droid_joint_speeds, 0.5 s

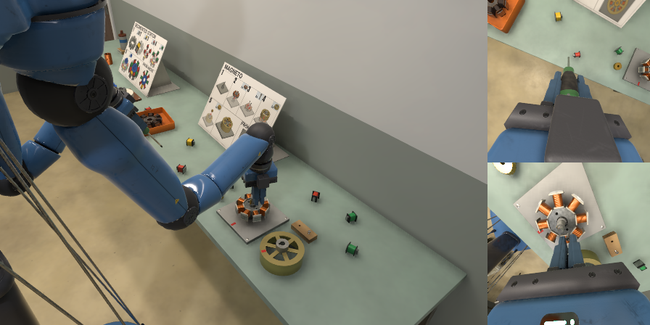R joints -4 18 81 0 -100 128, 548 -181 100, 0 -1 -100, 83 -55 0, 8. L joints 6 -10 136 3 -95 -5, 448 242 242, 52 0 -85, 0 -100 0, 30. Torso joints 795. Base. Camera -109 -683 836, 62 53 -59, 65 -76 1

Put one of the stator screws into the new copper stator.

[0.01, 0.00, -0.01, 0.01, 0.00, -0.01, 0.93, 0.00, 0.00, 0.00, 0.00, 0.00, 0.00, 1.00, 0.000, 0.000, 0.000, 0.000]
